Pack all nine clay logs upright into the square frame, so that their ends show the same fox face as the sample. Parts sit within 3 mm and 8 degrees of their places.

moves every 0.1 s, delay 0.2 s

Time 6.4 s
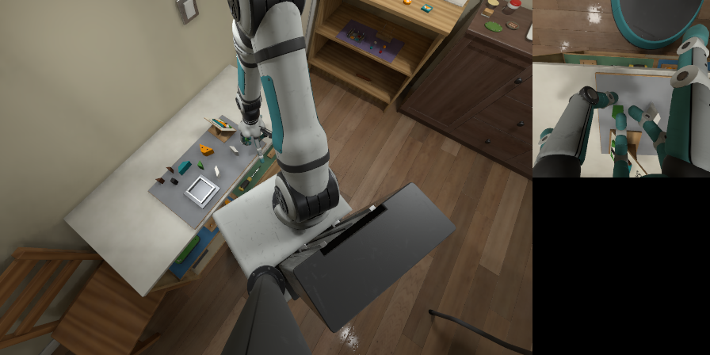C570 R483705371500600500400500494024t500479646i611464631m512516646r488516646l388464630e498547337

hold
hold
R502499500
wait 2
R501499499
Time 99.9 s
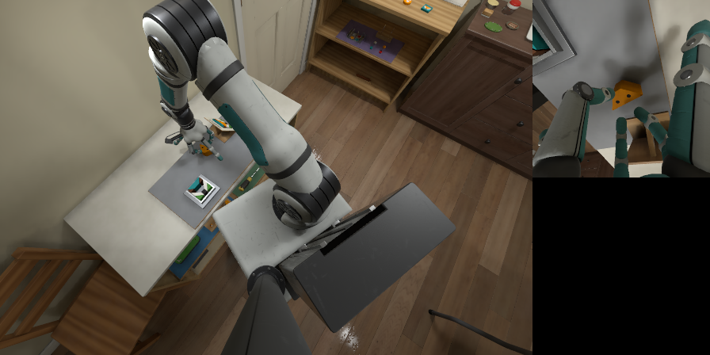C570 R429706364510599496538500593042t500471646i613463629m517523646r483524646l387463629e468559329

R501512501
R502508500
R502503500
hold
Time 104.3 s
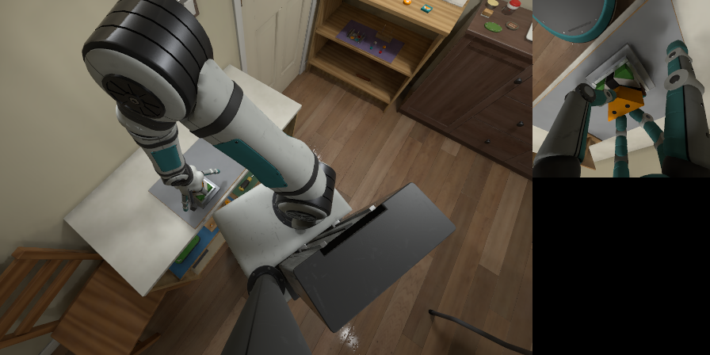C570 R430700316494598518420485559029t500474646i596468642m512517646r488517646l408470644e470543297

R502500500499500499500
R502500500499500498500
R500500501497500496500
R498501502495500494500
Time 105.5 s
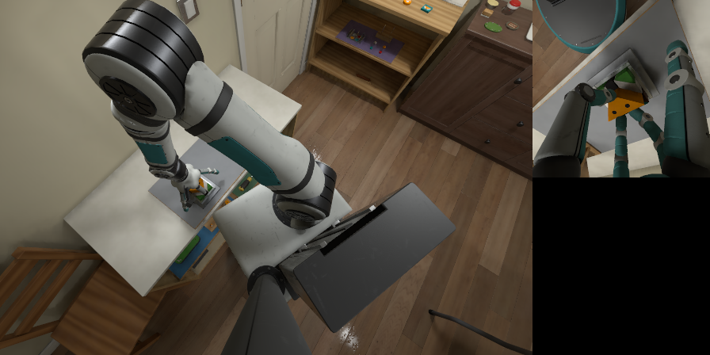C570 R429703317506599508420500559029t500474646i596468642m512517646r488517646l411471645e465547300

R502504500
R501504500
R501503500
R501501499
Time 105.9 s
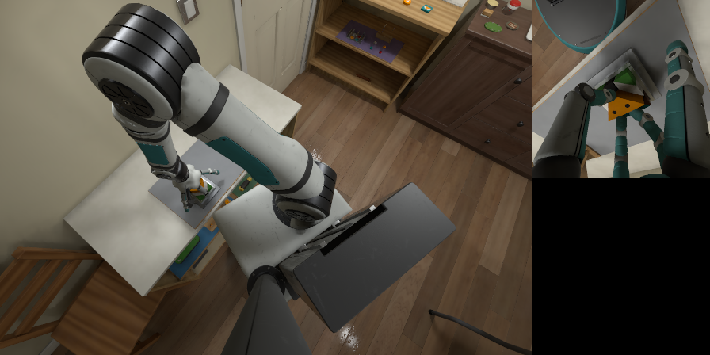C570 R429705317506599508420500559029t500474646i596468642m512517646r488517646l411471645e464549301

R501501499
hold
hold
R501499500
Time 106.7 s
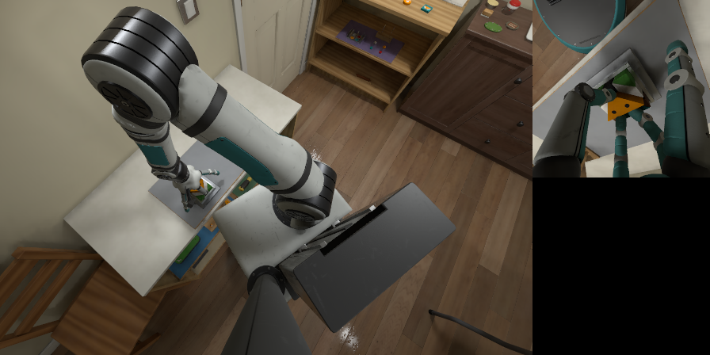C570 R429706317506599508420500559028t500473646i596468642m512516646r488516646l411471645e463550301

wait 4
Rt500506498m500496499r501497499
Rt500501500m500499500r500499500
Rt500499500m500501500r500501500
Rm501501500r499501500
Rt500500499m501501500
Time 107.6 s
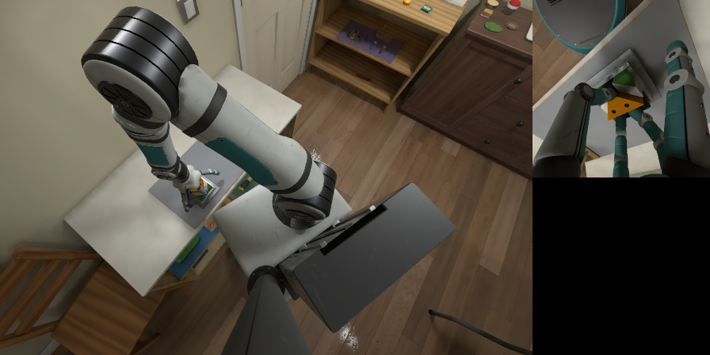C570 R429706317506599508420500559030t500472647i596468642m512516646r487517646l411471645e463550301

Rt500499499m502502500r499501500
Rt500498499m503503500r498502499
Rt500498500m503504501r498502500
Rt500499500m503503501
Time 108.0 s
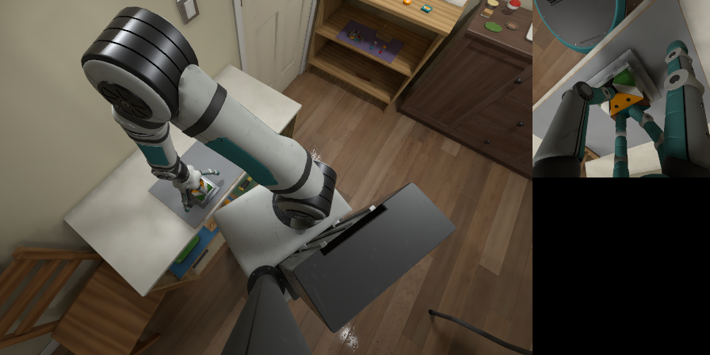C570 R429706317506599508420500559032t500471646i596468642m512517646r486518646l411471645e463550301

Rt500502500m502503501
hold
Rt500502500m502502501
Rm502502501
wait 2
R502497499t500498500i503499498m504505501r498503500l496499498
R502493499t500494501i509497494m509511501r495508501l488496493
R502482499t500490500i512496491m508511500r493511500l487496492
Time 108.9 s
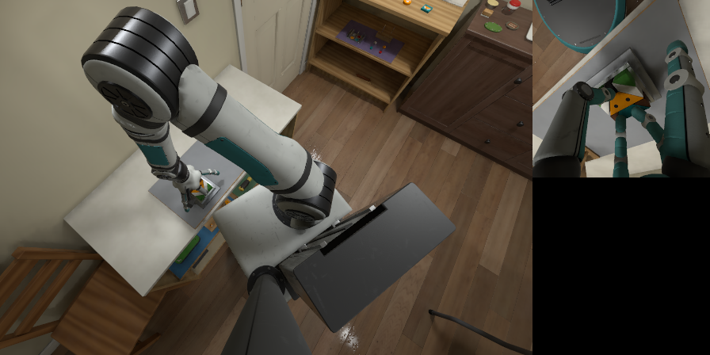C570 R429706317506599508420500559036t500472646i596468642m515520646r485519646l411471645e463550301

R503471499t500489501i511497491m507510500r492512501l484495489
R506464497t500492500l488496491
R510462494i506498495l491497493
R513466492t500498500l494498496
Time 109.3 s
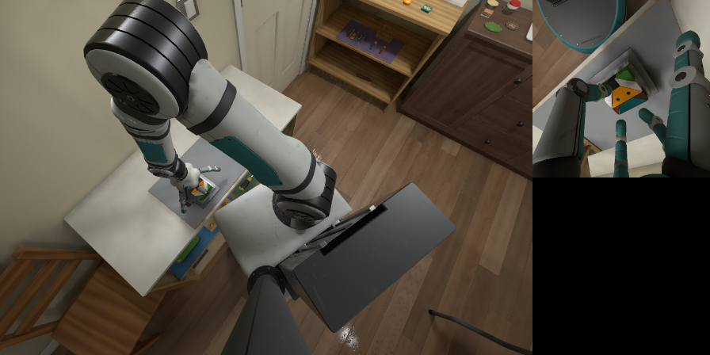C570 R429699317506599508420500559059t500462646i607465635m523531647r479529646l398467637e469544299

R514472491
R510483493l498499499
R505493497
R502498499
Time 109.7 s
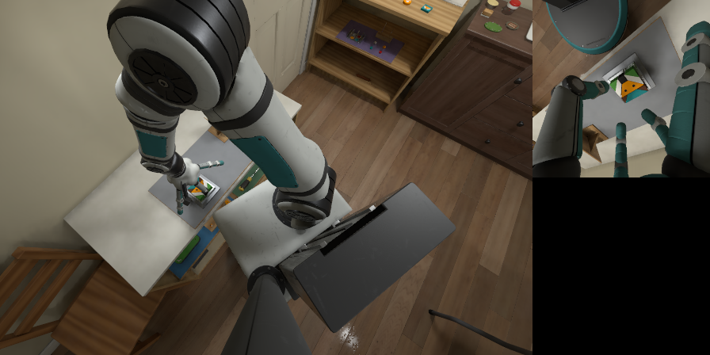C570 R434684314506599508420500559068t500458647i612463629m525534647r475534647l387464629e482535295

hold
hold
hold
hold
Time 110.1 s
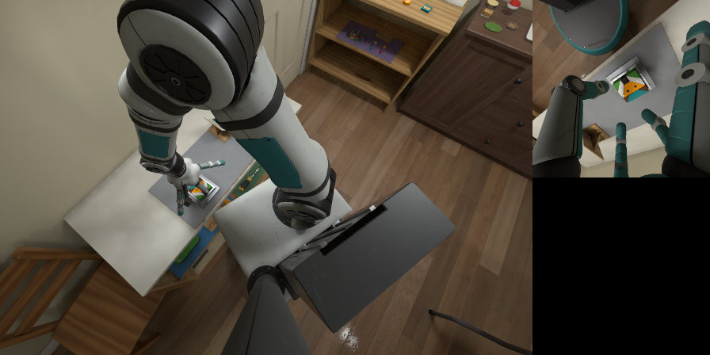C570 R435682313506599508420500559068t500458647i613463629m525534647r475534647l387463629e484534294

hold
hold
hold
hold
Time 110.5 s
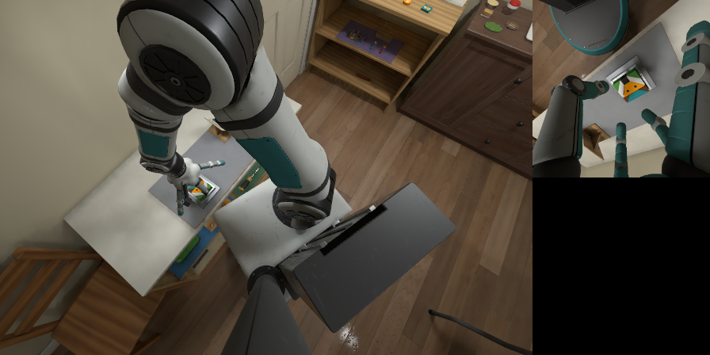C570 R435683313506599508420500559068t500458647i613463629m525534647r475534647l387463629e484534294

hold
hold
hold
hold
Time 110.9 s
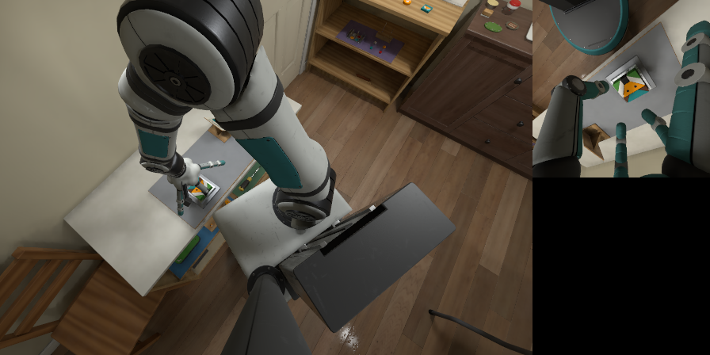C570 R435683313506599508420500559068t500458647i613463629m525534647r475534647l387463629e484534294

done
